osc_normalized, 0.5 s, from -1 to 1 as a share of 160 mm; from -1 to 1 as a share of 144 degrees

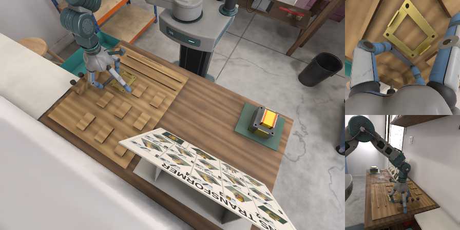R 509 -139 27, 0 0 -100, 100 -8 0, 83, tips 0 -51 157, 124 0 138, 0 51 158, -124 0 138. Base. Camera 758 335 617, -37 -21 -91, -51 86 1

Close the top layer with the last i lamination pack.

[0.000, 0.002, -0.005, 0.000, 0.000, 0.000, 0.29, 0.000, 0.074, -0.013, -0.005, 0.000, 0.007, 0.000, -0.090, -0.012, 0.015, 0.000, 0.013, 0.000, 0.000, 0.000]
